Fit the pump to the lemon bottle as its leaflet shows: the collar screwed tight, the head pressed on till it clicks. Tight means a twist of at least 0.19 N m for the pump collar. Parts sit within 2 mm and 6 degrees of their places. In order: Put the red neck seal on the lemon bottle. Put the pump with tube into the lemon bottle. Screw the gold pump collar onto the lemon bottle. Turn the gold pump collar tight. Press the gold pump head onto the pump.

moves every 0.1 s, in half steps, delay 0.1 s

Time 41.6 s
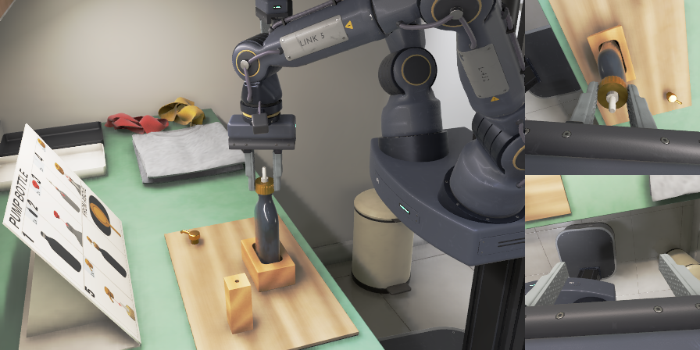C526 R502577558500600500478500597110e572511593 L496614467501600500404500529033e560527432

L504504500500612502500
L502504500500610500500e492524472
L502504498500610500500e490526470
L502504498500608500500
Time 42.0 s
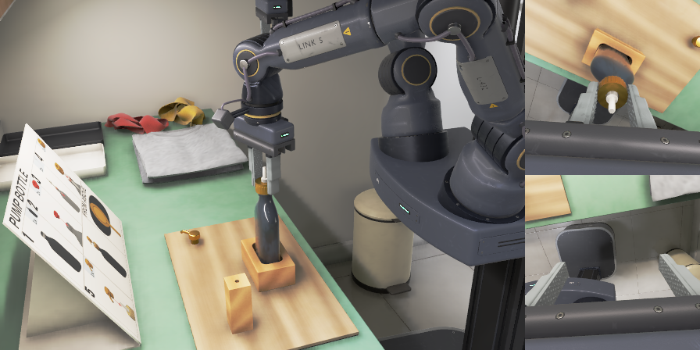C526 R502577558500600500478500597110e572511593 L496614467501600500453500588033e559531427

L504504498500592500500
L502502498502568500514
L502502500500538500510
L502502500500514500500
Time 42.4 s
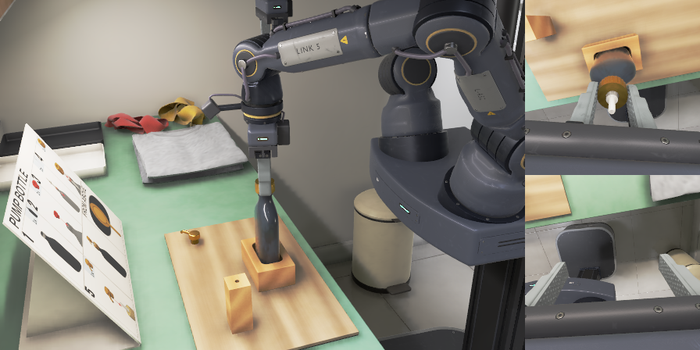C526 R502577558500600500478500597110e572511593 L496614467500600500509500600034e558533424

hold
hold
hold
L502500500500496500500
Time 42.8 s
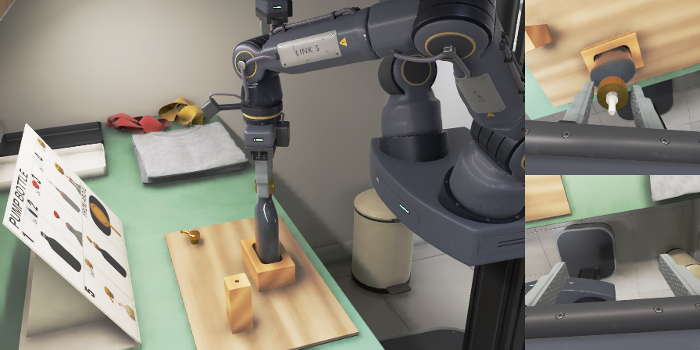C526 R502577558500600500478500597110e572511593 L496614467500600500512500599044e558534424

L502500500500474500500
L502498500500446500500
L502498500500418500500
L500498500500400502500
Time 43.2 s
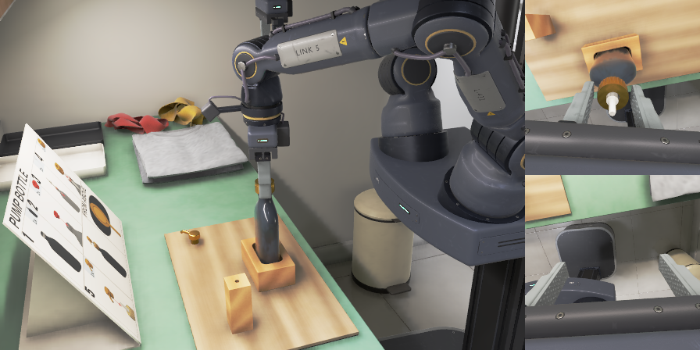C526 R502577558500600500478500597110e572511593 L496614467501600500486500599044e558532426

L502498500500394500500
L502498500500394500500
L502498500500392500500
L502498500500390500500
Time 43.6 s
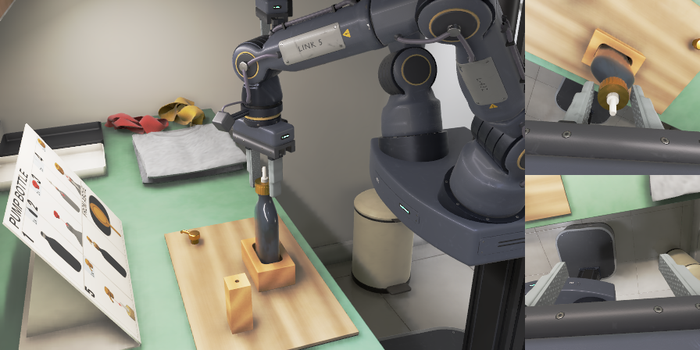C526 R502577558500600500478500597110e572511593 L496614467500600500421500562044e560527431

L502498500500392500500
L502498500498390500500
L502500500500392500500
L502500500500390500500
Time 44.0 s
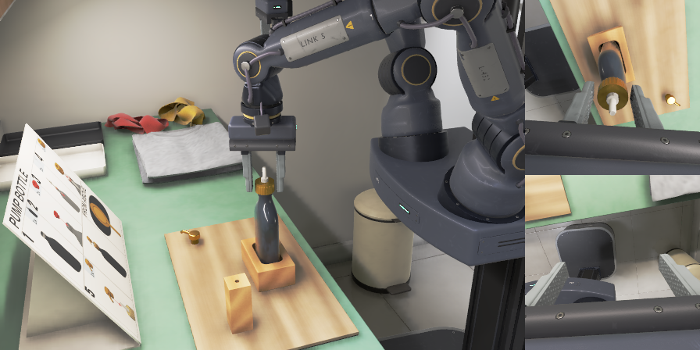C526 R502577558500600500478500597110e572511593 L496614467500600500401500488044e561524436

L502498500500390500500e502492518
L502498500500392500500
L502498500500390500500
L502498500500392500500
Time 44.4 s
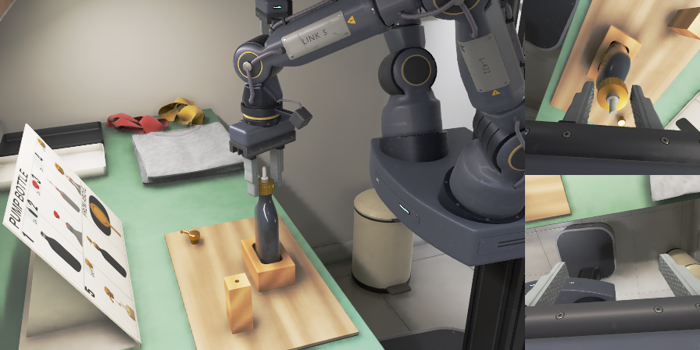C526 R502577558500600500478500597110e572511593 L496614467500600500438500421044e562522440

L502498500500392500500
L502500500500392500500
L502500500500394500500
L502500500500392500500
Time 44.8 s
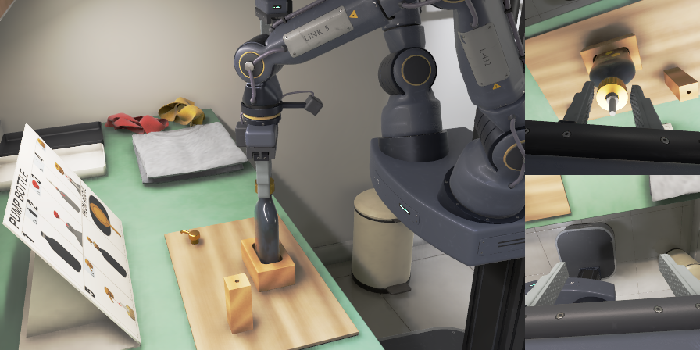C526 R502577558500600500478500597110e572511593 L496614467500600500512500401044e562520445

L502498500500390500500
L502498500500390500500
L502498500500390500500
L502500500500392500500
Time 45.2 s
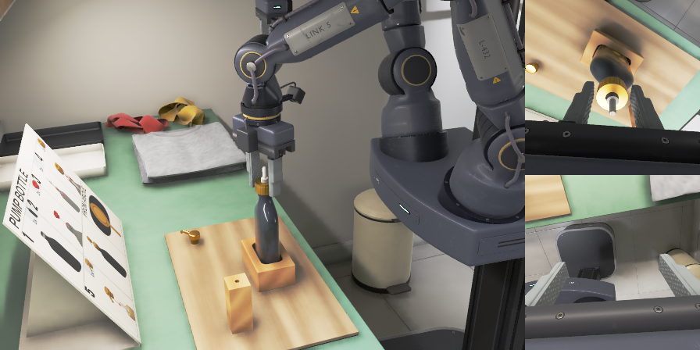C526 R502577558500600500478500597110e572511593 L496614467500600500578500438044e563518451

L502500500500390500500
L504498500500390500500
L504498500500392500500
L502498500500392500500
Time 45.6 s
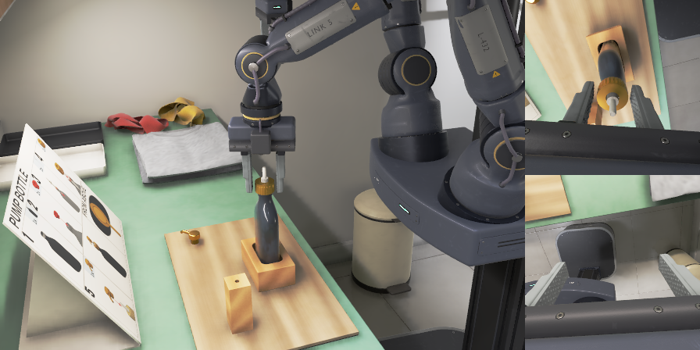C526 R502577558500600500478500597110e572511593 L496614466500600500599500511044e563517457

L502498500500390500500e500496524
L502498500500394500500
L502500498500412500500
L502500500498436500500
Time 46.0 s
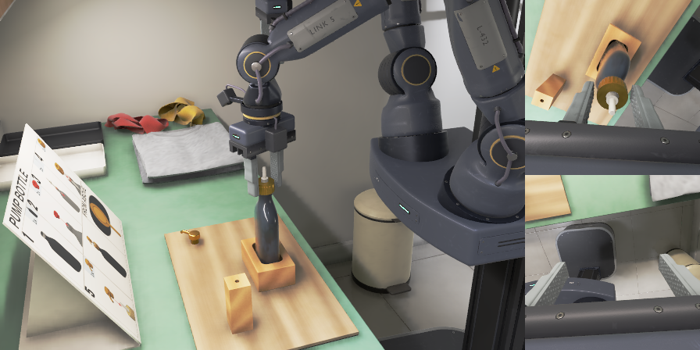C526 R502577558500600500478500597110e572511593 L496614466501600501564499577044e563516462

L502498500498464500500
hold
hold
hold
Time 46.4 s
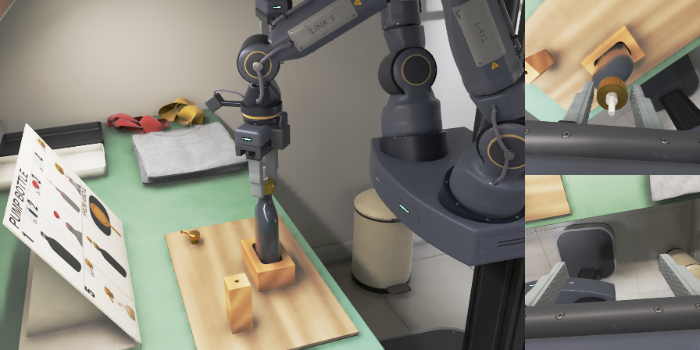C526 R502577558500600500478500597110e572511593 L496614467501600500545500589044e563516464

L502500498500500500495
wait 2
L502498500
L502498500500500502495
hold
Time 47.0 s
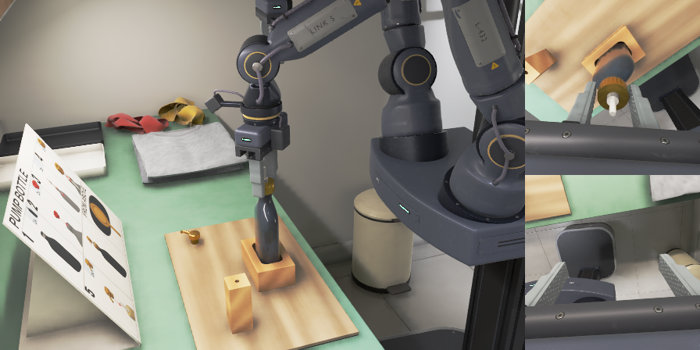C526 R502577558500600500478500597110e572511593 L496614466501600500545500589034e563516464

L502498500500500500495
hold
L502498500500500500495
hold
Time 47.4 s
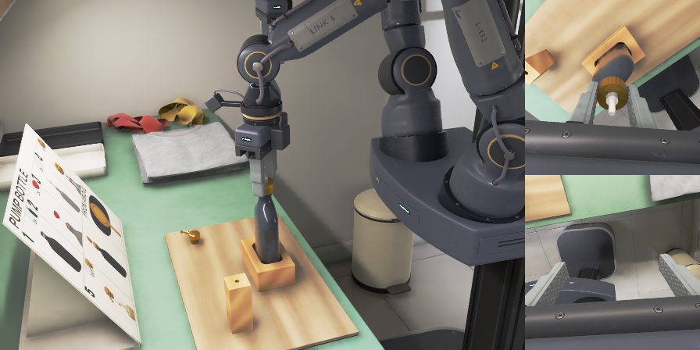C526 R502577558500600500478500597110e572511593 L496614467500600500545500589034e563516464

L504498500502516500500
L502498500502542500500
L502498500500570500500
L502500500500594500500
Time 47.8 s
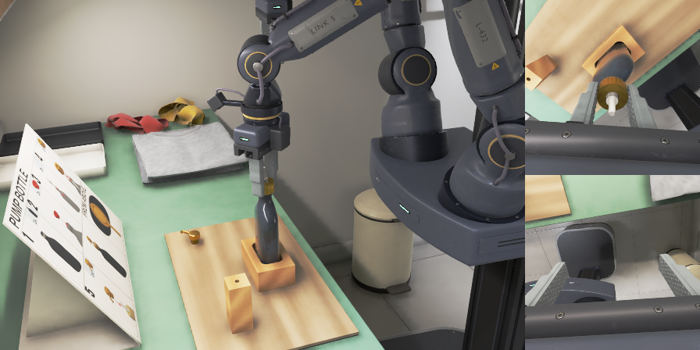C526 R502577558500600500478500597110e572511593 L496614467500600500562500579034e563516461

L504500498500610500500
L504500498502614500500
L502500498500614498500
L502500500500614498500
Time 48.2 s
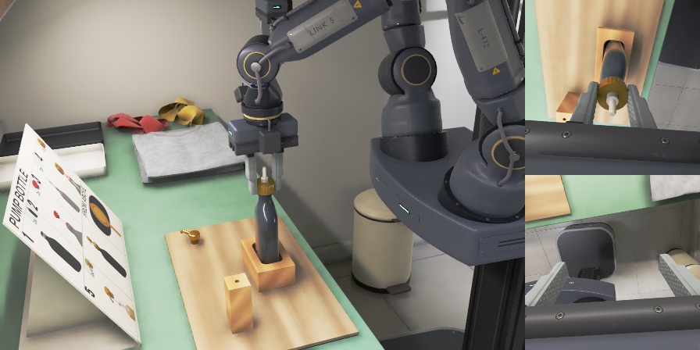C526 R502577558500600500478500597110e572511593 L496614466500600500599500513034e563517455

L504500500500616500500
L504500500500616500500
L504500500500614498500
L502500500500614498500
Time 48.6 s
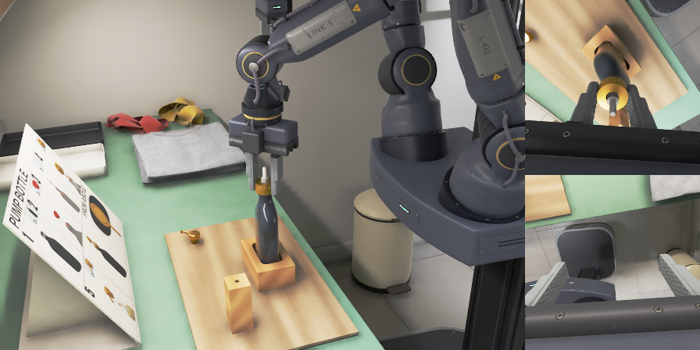C526 R502577558500600500478500597110e572511593 L496615467499600500577501436034e563518449

L504500500500618498500
L504500500500614498500
L504500500500616500500
L502498498500614500500
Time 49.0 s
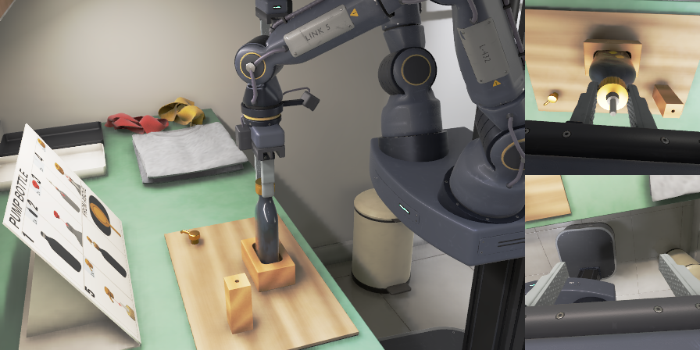C526 R502577558500600500478500597110e572511593 L496615467500600500504500400034e562520443

L502498498500614500500
L502500500500616500500e492518468
L502500500500612500500
L502500500500602500500
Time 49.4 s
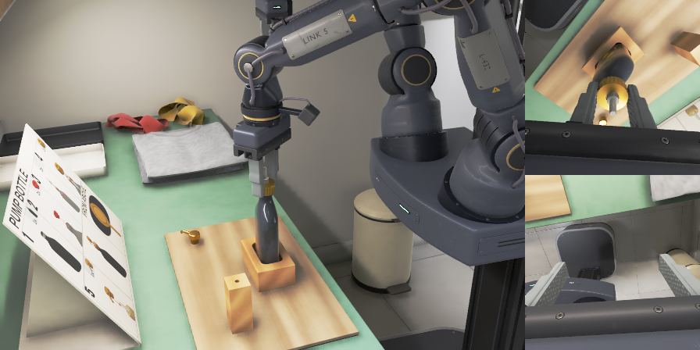C526 R502577558500600500478500597110e572511593 L496615467500600500429500429033e561523437

L502498500500594500500
L504498502500588500504
L504498502500582500500
L504498502500582500504
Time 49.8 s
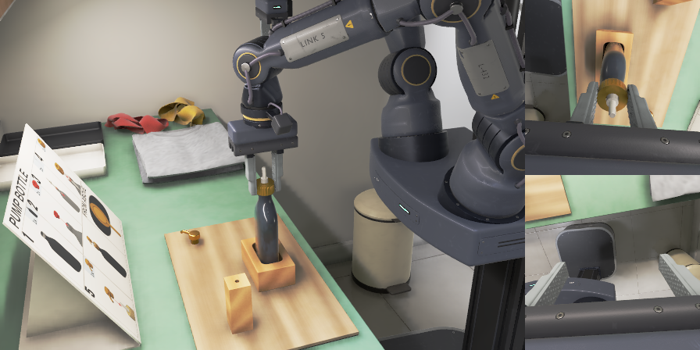C526 R502577558500600500478500597110e572511593 L496615467500600500401500486034e560525434

L504498502502576500504
L504500502502570500500
L504500500500562500500
L502500500500554500504
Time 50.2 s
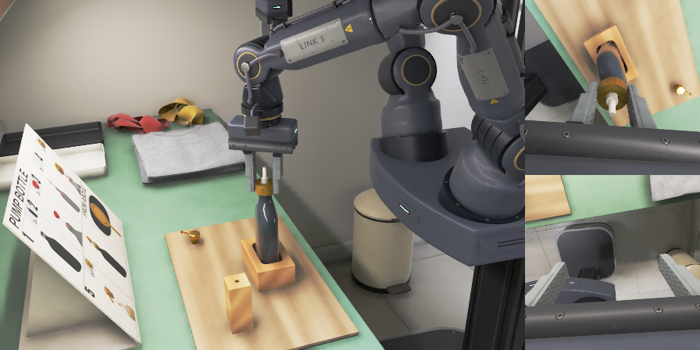C526 R502577558500600500478500597110e572511593 L496615467500600500407499537033e560527431

L502500500500540498504
L504500500500522498500
L504500500500508500504
hold
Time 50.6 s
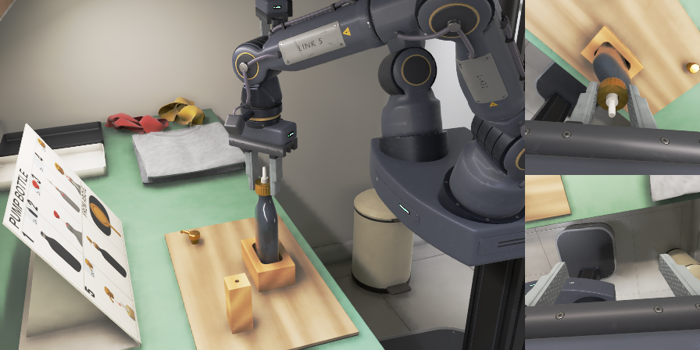C526 R502577558500600500478500597110e572511593 L496615467500600500417500556034e560528430

hold
hold
hold
L502500500500502500515
L502500500500502500510
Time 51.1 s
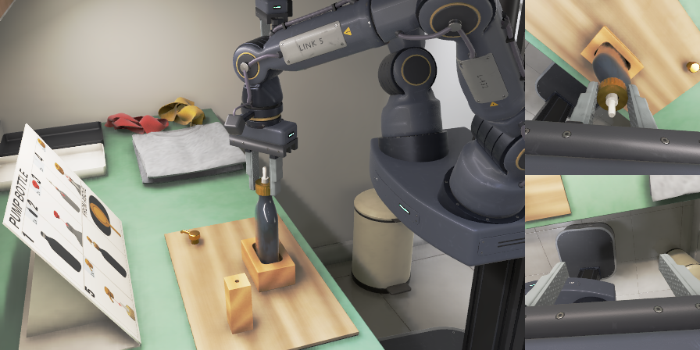C526 R502577558500600500478500597110e572511593 L496615467500600500417500556041e560528430

L502498500
hold
hold
hold
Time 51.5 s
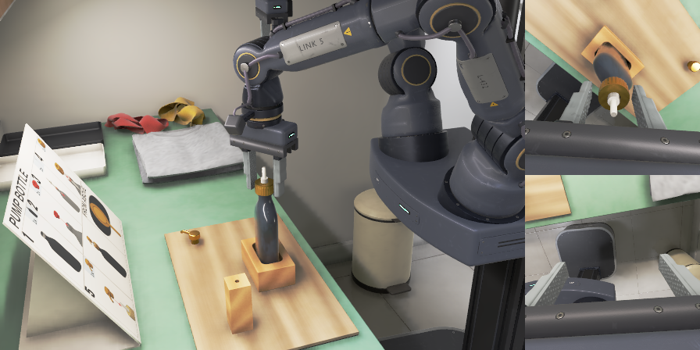C526 R502577558500600500478500597110e572511593 L496615467500600500418500557044e560528430

L502486504500496500500
L506466514500488500500
L500454532500476500500
L487456550500468500500
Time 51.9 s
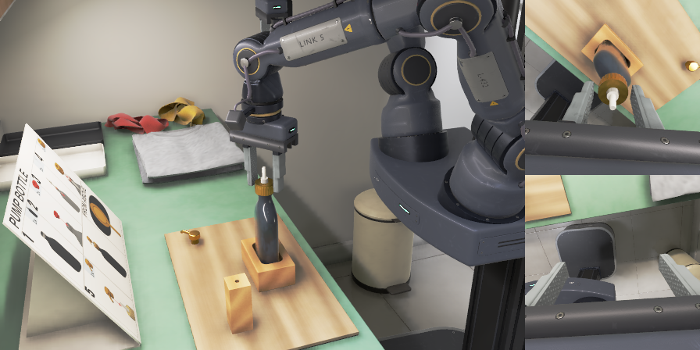C526 R502577558500600500478500597110e572511593 L497611469500600500415500552044e561526432

L469476562500464500500
L457504561500462500500
L453526555500462500496
L451538549500460500500
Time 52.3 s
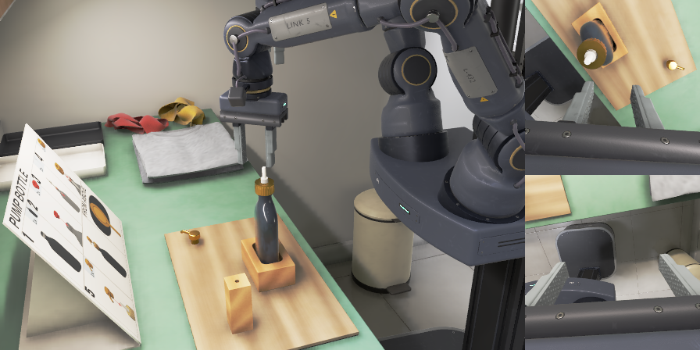C526 R502577558500600500478500597110e572511593 L490608481500600501404500528044e551529441

L454542539500462500500
L454548537500460500500
L454550533500462502500
L456552529500462502500
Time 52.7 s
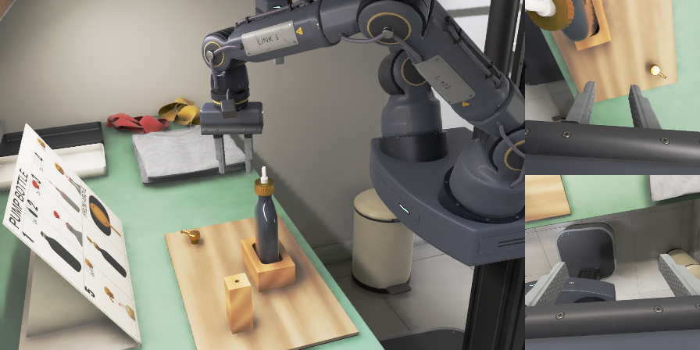C526 R502577558500600500478500597110e572511593 L480617490501600500400501500040e541536450

L456556525500462502500
L454560523500460500500
L454560521500462502500
L452566515500462502500
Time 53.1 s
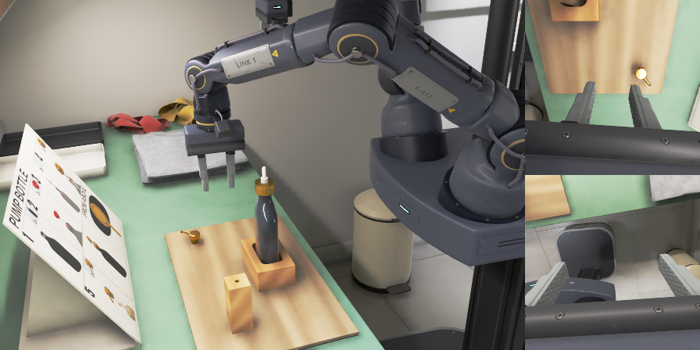C526 R502577558500600500478500597110e572511593 L470629496501600500404501472040e532546458

L454564507500466502500
L460558500500470500500
L470546492500476500500
L480532490500484502500
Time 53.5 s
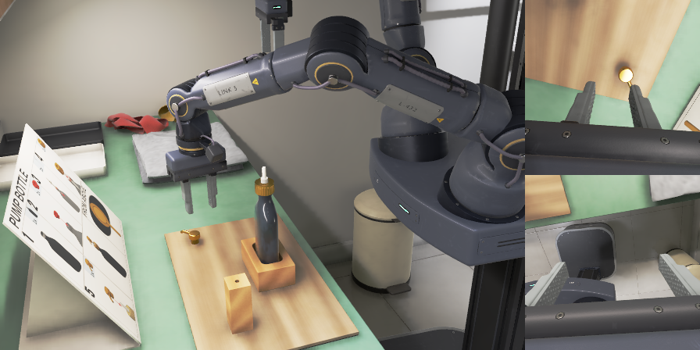C526 R502577558500600500478500597110e572511593 L460642497501600500413501450040e525557464

L490518490500492502500
L498506494
hold
L502498500
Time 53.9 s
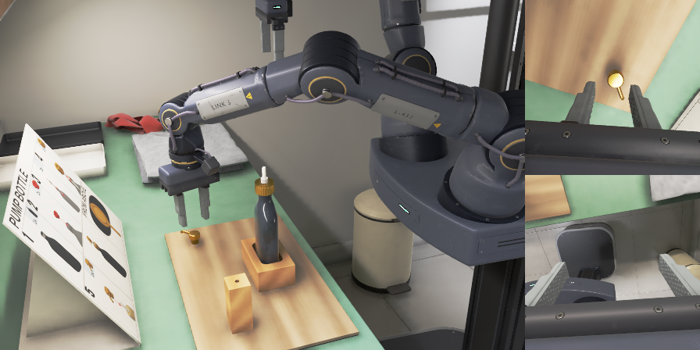C526 R502577558500600500478500597110e572511593 L458646496500600500416500446040e524560464

hold
L502510498
L500528496
L500542494
L500544496
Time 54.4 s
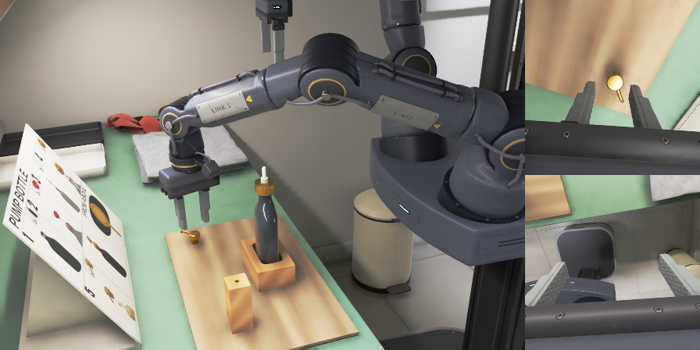C526 R502577558500600500478500597110e572511593 L458650495500600500416500446040e523562464

L502534498e492526496
L502522500
L502510500
L502502498
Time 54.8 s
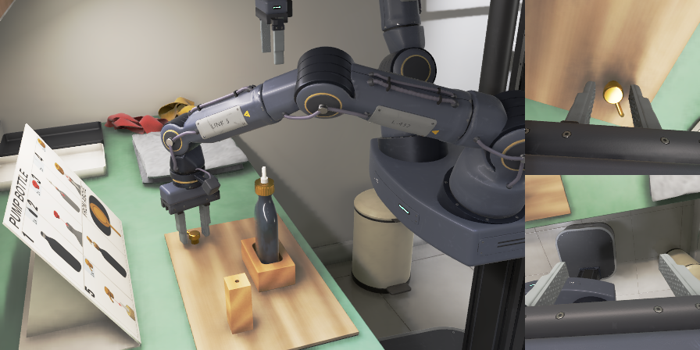C526 R502577558500600500478500597110e572511593 L458657495500600500416500446040e522566464

L502500498
L502498498500498500471
L502498500
hold
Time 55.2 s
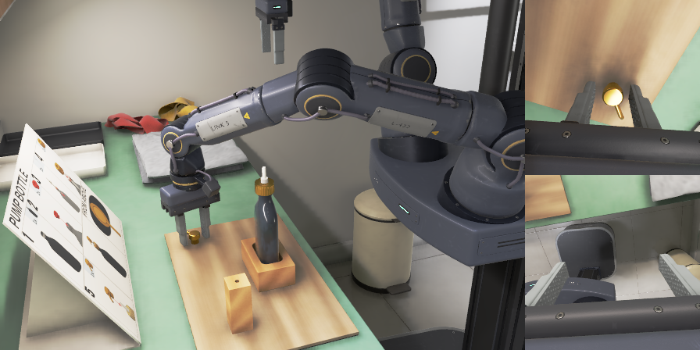C526 R502577558500600500478500597110e572511593 L458657495500600500416500445036e522566464

hold
hold
hold
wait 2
L504480498500508500500
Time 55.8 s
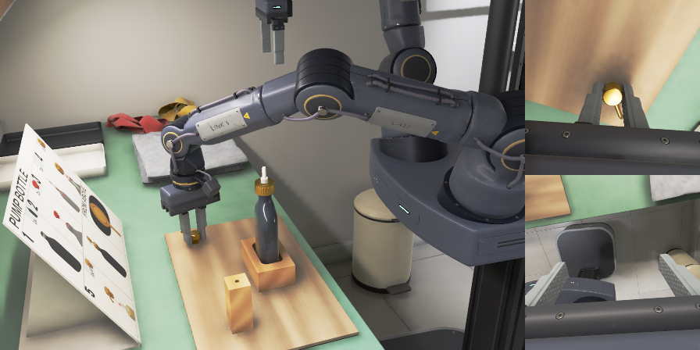C526 R502577558500600500478500597110e572511593 L458657495500600500416500445022e522566464

L504458496500518500500
L506440494500528502500
L510436494500534500500
L514434492500538500500
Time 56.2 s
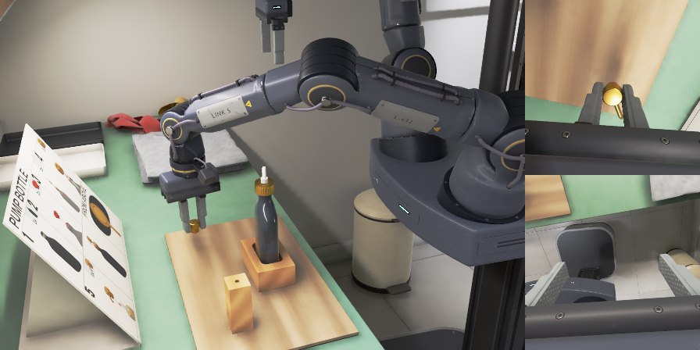C526 R502577558500600500478500597110e572511593 L459647494500600500408500461022e524560462

L516434490500542500500
L518436488500542500500
L518442488500540500500
L520444486500540500500
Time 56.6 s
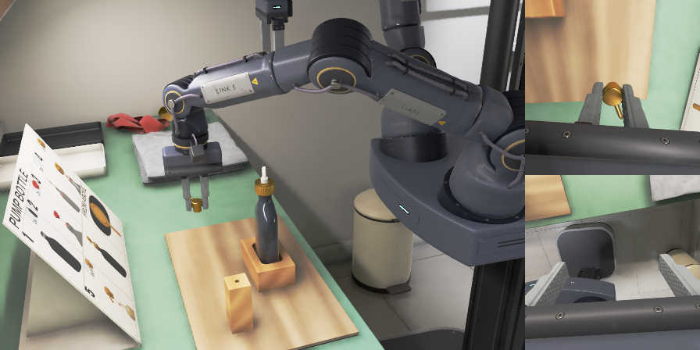C526 R502577558500600500478500597110e572511593 L462634492500600500401500489022e528552458

L520444486500540500500
L520448486500538498500
L522448484500540498500
L522450484500540500500
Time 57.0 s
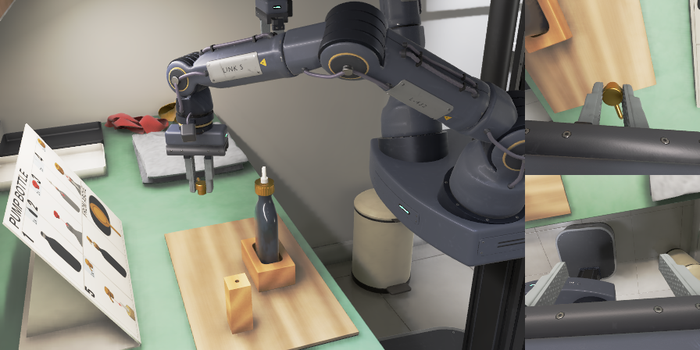C526 R502577558500600500478500597110e572511593 L466623489500600500402500519022e533546453

L522450484500540500500
L524452484500540500500
L524452484500540500500
L526454484500540500500
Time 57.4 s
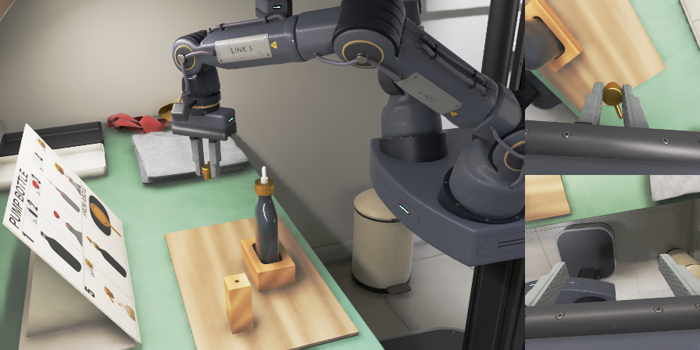C526 R502577558500600500478500597110e572511593 L470613486500600500411500546022e538540448

L526454482500540500500
L528456480500540500500
L528456480500540498500
L528456482500540498500
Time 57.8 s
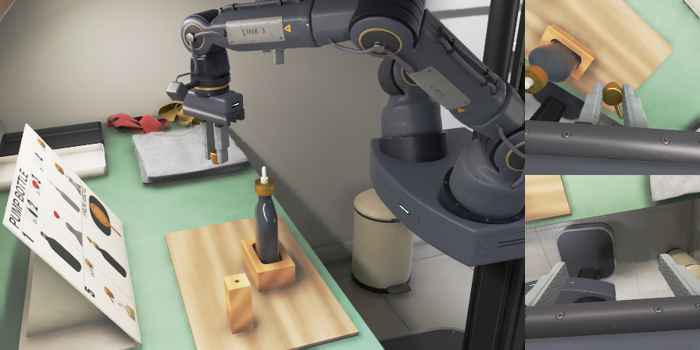C526 R502577558500600500478500597110e572511593 L475604482500600500428500570022e543536444

L528456480500540500500e522488474
L530456480500540500500
L530458478500540500500
L534458478502540500500
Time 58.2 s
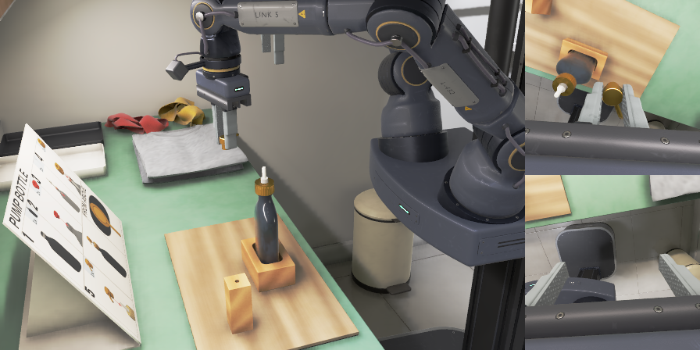C526 R502577558500600500478500597110e572511593 L481595478500600500451500587022e548533439

L536458476502540500500
L540460474500540500500
L542464473498540500500
L544474469500540500500
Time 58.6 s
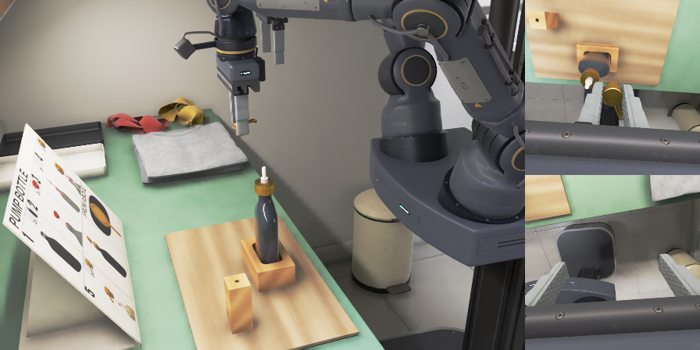C526 R502577558500600500478500597110e572511593 L488587473500600500478500598022e556528434

L546486467500540498500
L542512471500538498500
L530536480500536500500
L518546490500530500500
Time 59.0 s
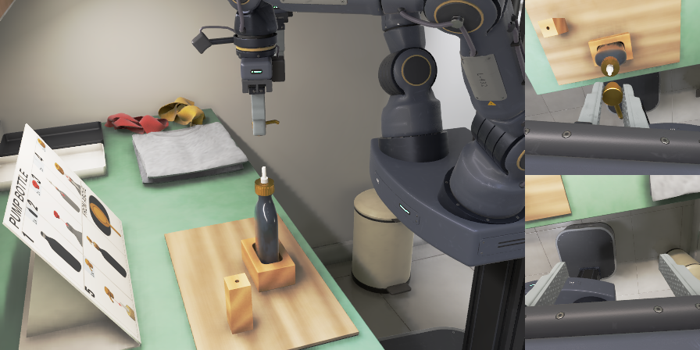C526 R502577558500600500478500597110e572511593 L496589467500600500506500600022e564527428

L508542496500522500500
L504534500500512500500
L502528500
L502522500
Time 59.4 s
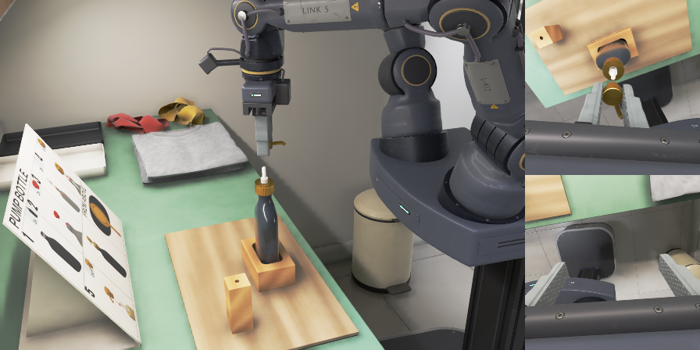C526 R502577558500600500478500597110e572511593 L497597466500600500517500599022e563528426

L502518500
L502512500
L502508500
L502504500
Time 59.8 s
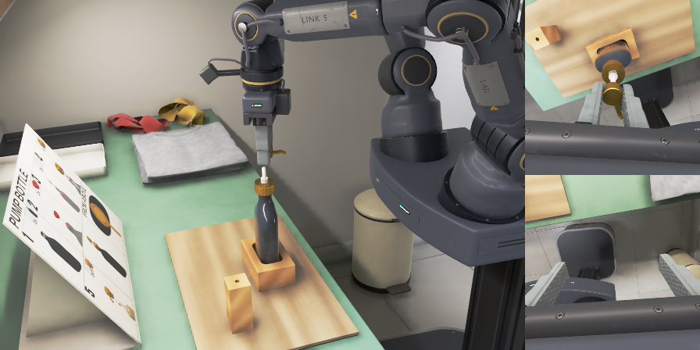C526 R502577558500600500478500597110e572511593 L497600466500600500516500599022e562529426

hold
hold
hold
L500506502
L498514502
